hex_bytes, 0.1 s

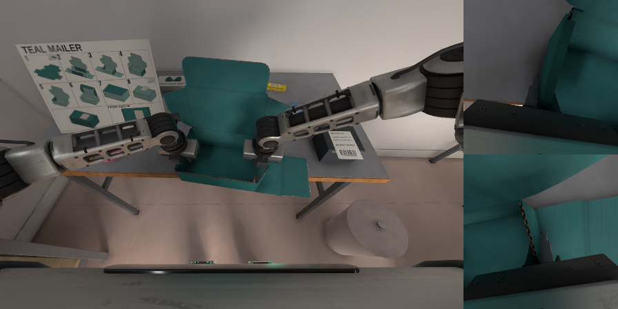R 92 502 305, 2 98 19, 99 0 -12, 2. L -152 499 317, 4 97 22, 99 -1 -14, 11. Base. Head 0 56. Camera 520, 0 83 56, 100 0 0

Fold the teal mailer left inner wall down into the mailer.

800800800800800800FFF800800800800800800EDB800800800800800
